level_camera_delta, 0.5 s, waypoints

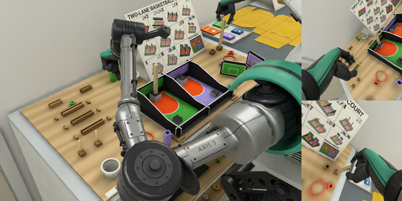R 351 540 1304, 0 100 1, -70 -1 72, 21, tips 15 22 124, 15 73 125, 6 43 74, -9 40 66, -21 39 60. L -80 464 690, 0 100 0, 41 1 -91, 24, tips 15 -27 124, 24 -67 125, 6 -66 125, -10 -40 66, -22 -40 59. Base. Camera 707, 0 62 78, 100 0 0

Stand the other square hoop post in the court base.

R500506500500500500499t500501500i500500500m500500500r500500500l500500500 L500500500500500500501t500500500i500500500m500500500r500500500l501500500 B500500500
